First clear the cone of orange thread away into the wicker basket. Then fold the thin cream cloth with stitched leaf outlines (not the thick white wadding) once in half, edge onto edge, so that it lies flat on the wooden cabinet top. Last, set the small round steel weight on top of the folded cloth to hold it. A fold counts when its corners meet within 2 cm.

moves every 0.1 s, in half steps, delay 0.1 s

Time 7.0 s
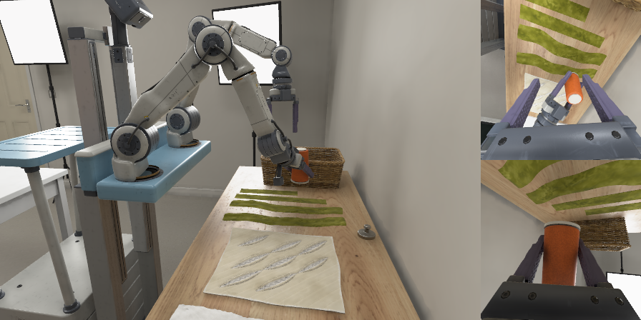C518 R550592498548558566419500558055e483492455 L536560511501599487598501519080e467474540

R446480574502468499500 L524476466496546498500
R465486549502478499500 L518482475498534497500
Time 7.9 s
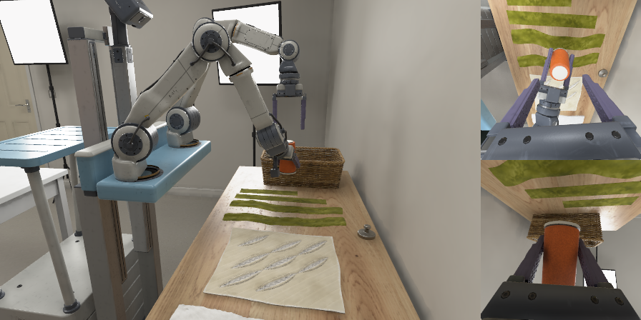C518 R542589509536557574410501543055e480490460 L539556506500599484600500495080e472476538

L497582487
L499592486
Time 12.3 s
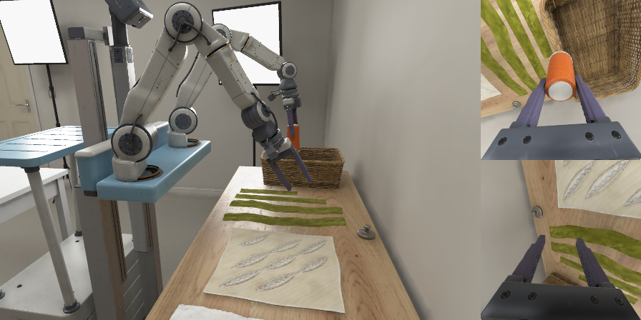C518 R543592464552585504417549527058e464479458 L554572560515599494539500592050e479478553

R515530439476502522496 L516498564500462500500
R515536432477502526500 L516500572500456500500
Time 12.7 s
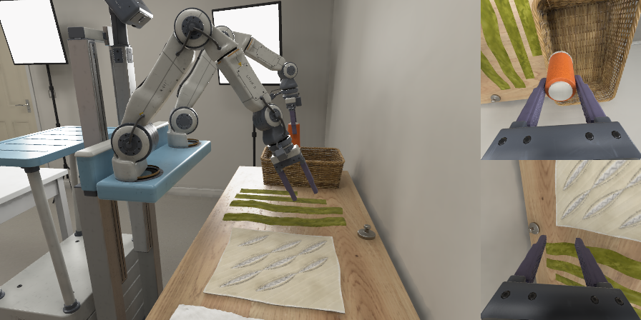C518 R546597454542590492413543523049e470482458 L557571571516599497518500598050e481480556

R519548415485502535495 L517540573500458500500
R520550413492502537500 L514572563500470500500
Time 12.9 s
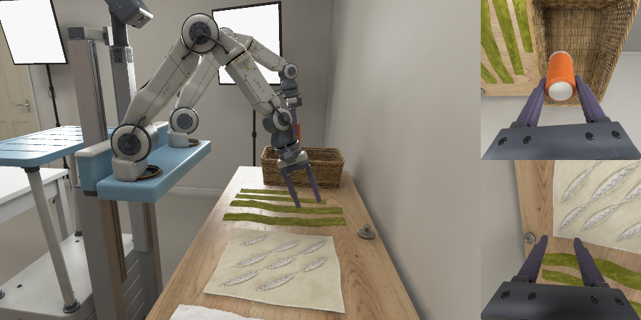C518 R547600448534593487409536521044e475486456 L558573577516599499505500600050e483481558

R520550413500500538495 L510604548
R521552411507500538500 L505628529
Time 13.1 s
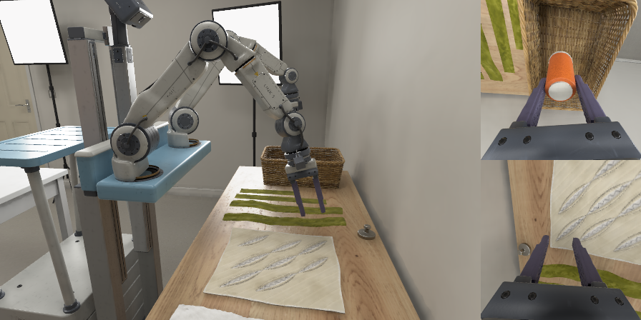C518 R549604441524596485406527521039e480490454 L560579582516599500497500600050e486483560

R521552414513498533495 L503636513
R520548423518498529500 L501636504
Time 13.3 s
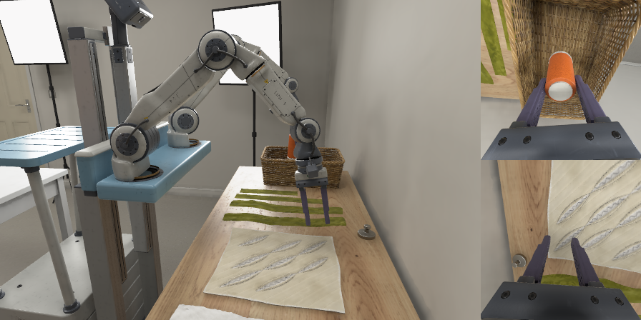C518 R550607435516598486404519521039e486496450 L560586584516599501495500600050e490486563

R519542434520496522500 L500622500
R516532446518496516500 L497598500
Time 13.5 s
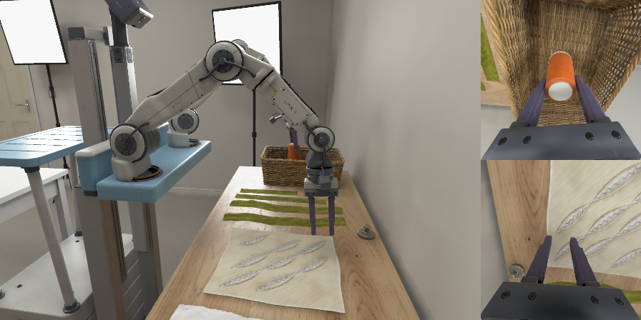C518 R552612427505600492403507521034e491502445 L560600584516599501495500600050e495490565

R511524463515498509500 L497568500
L497538500
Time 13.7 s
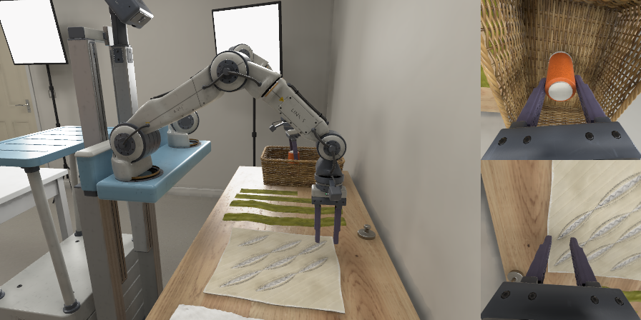C518 R553615423501600497402502521034e494508440 L560608584516599501495500600050e499494566

R503506490504500502500
hold
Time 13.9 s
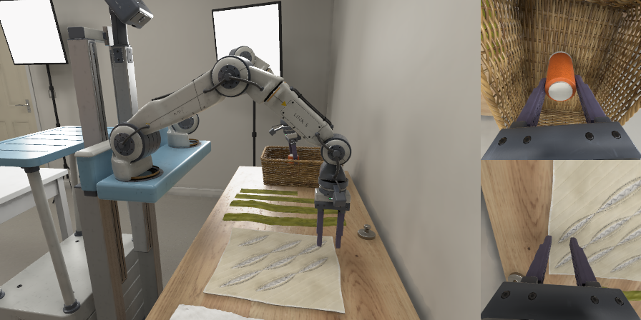C518 R554616422500600499402500520034e495511438 L560611584516599501495500600050e500496567

hold
hold
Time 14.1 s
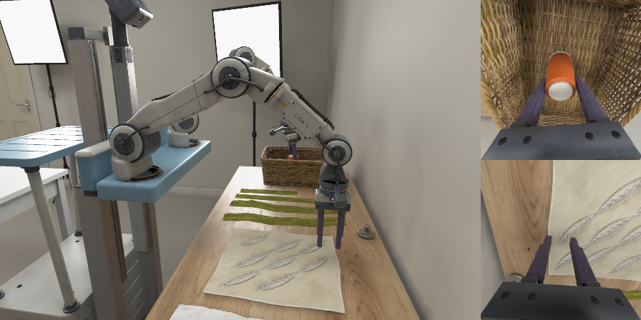C518 R554616421500600500402500520034e495511437 L560611584516599501495500600050e501497567

hold
L500500500500500500526
hold
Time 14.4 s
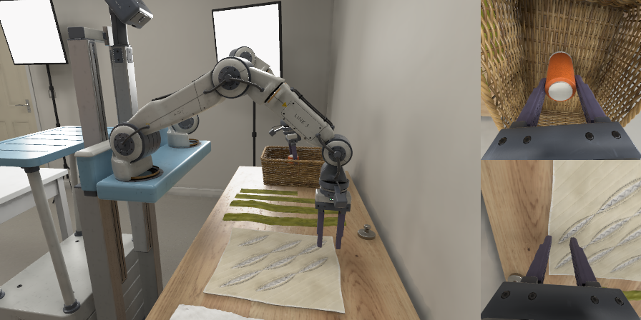C518 R554616421500600500402500520034e495511437 L560611584516599501495500600050e501497567

hold
hold
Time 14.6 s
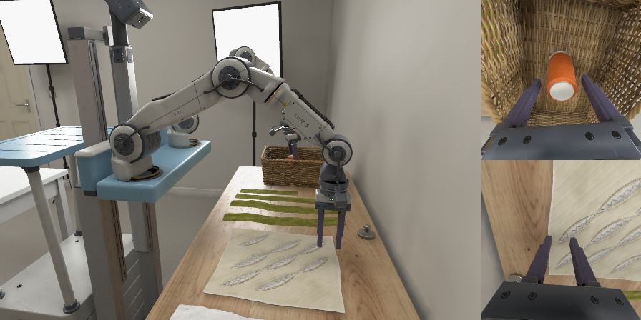C518 R554616421500600500402500520034e495511437 L560611584516599501495500600076e501497567

R502506499 L497484500
R504518499 L493454501
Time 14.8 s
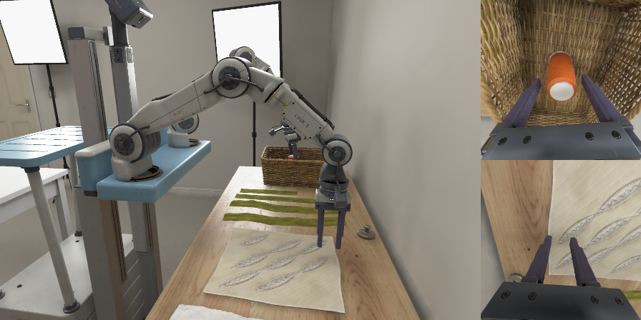C518 R554616421500600500402500520034e495511437 L560611584516599501495500600076e501497567

R507532499500498500500 L487416500
R507542499 L482386499
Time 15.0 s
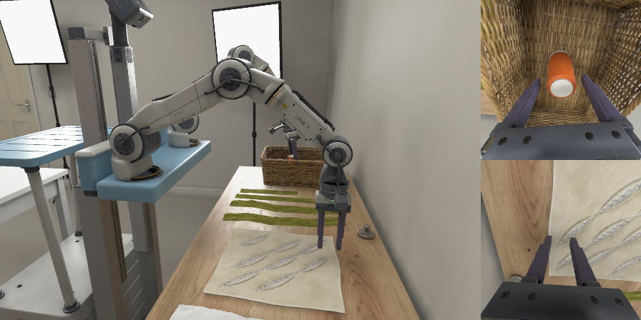C518 R554618421500600500402500520034e496512437 L559608584516599501495500600076e499495566

R506548501 L473372496
R504548499 L463370492
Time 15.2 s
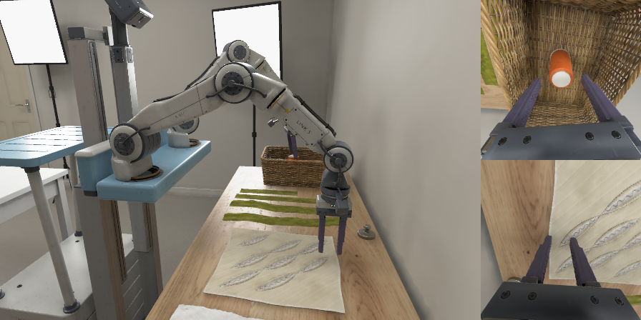C518 R555621421500600500402500520034e497514437 L558598584516599501495500600076e495491565

R503542500 L453384489
R502536499 L452408487
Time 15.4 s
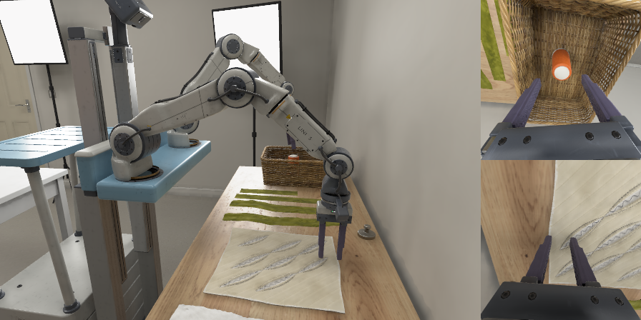C518 R555625421499600500402500520034e498517437 L555588584516599501495500600076e489486563

R500526500 L457438488
L473466491
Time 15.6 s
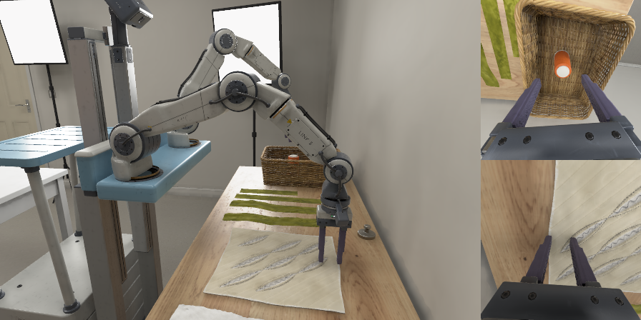C518 R555627421499600500402500520034e499519436 L552582583516599501495500600076e483481561

hold
hold
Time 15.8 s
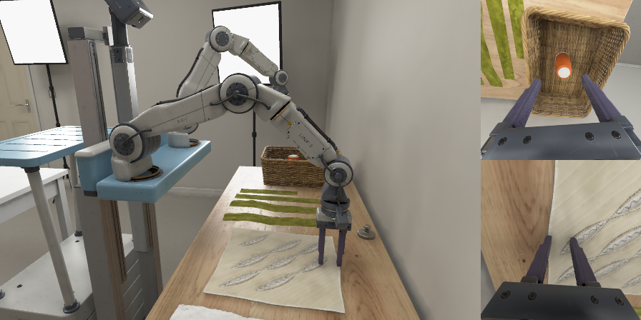C518 R555629421500600500402500520034e500520436 L549578582516599501495500600076e479479560

hold
hold
hold
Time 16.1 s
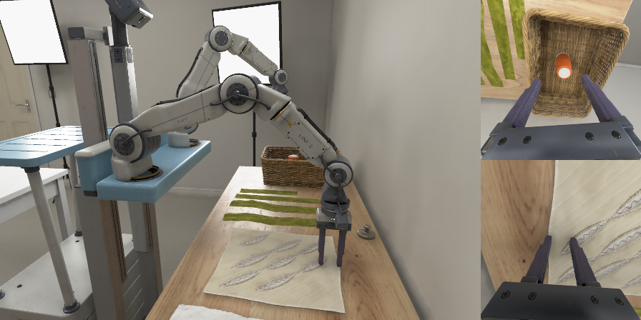C518 R555629421500600500402500520034e500520436 L549578582516599501495500600076e478479560

R500504500502498499500
R498506501
R498510501
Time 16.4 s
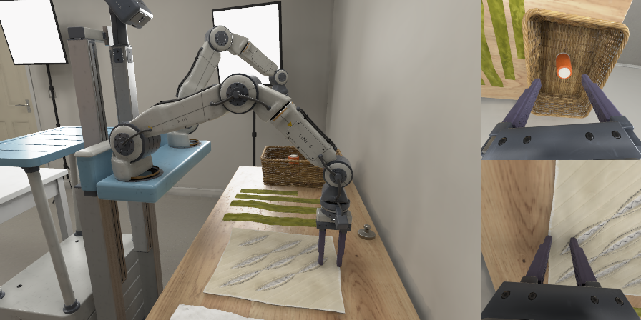C518 R555629421500600500402500519034e500520436 L549578582516599501495500600076e478479560

R498510501
R500510500500500500497
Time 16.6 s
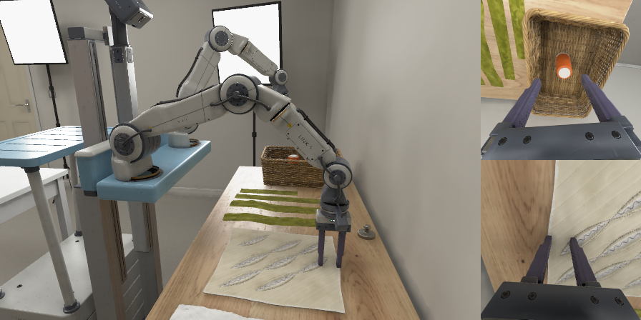C518 R555630421500600500402500519034e500520436 L549578582516599501495500600076e478479560

R500510500
hold
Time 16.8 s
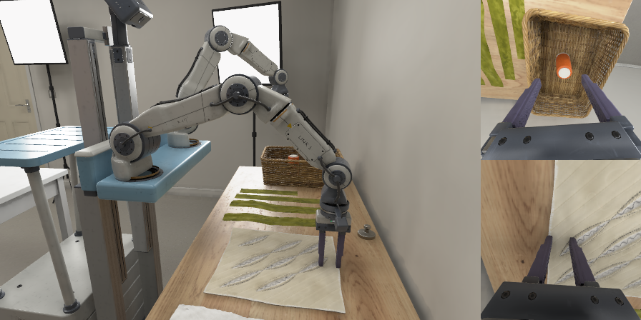C518 R555630421500600500402500519031e500521436 L549578582516599501495500600076e478479560

R498510501500500500496
R498508501
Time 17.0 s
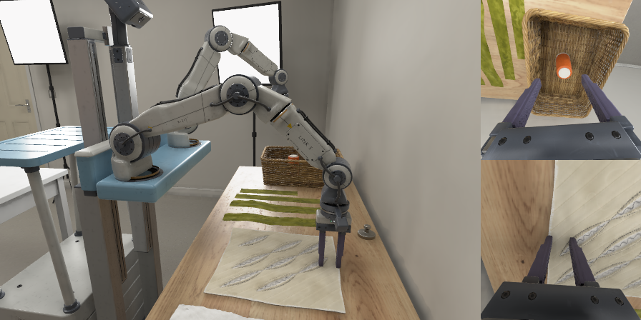C518 R555630421500600500402500519028e500521436 L549578582516599501495500600076e478479560

R496508501500500500497
R494506502
